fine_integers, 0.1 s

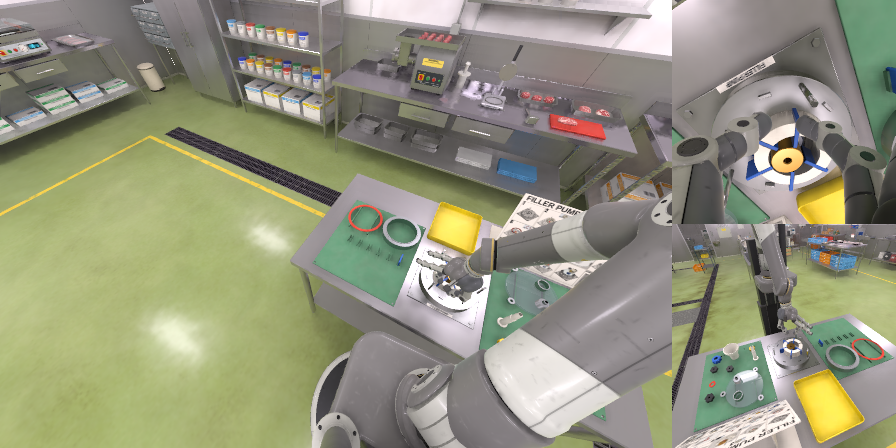R 464 -50 117, 7 9 -99, 58 81 11, 24, tips 0 -25 176, 30 122 160, 0 22 178, -30 124 157. Base. Camera 8 187 911, 55 25 -80, 41 -91 0
46389,-5025,11699,9544,29487,1599,2380,0,-2464,17569,3034,12169,15969,0,2246,17817,-3035,12450,15684,0,0,0

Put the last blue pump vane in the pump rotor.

46428,-5004,12145,9545,29487,1600,2385,0,-2413,17558,3034,12552,15600,0,2194,17814,-3034,12416,15752,1,-1,1
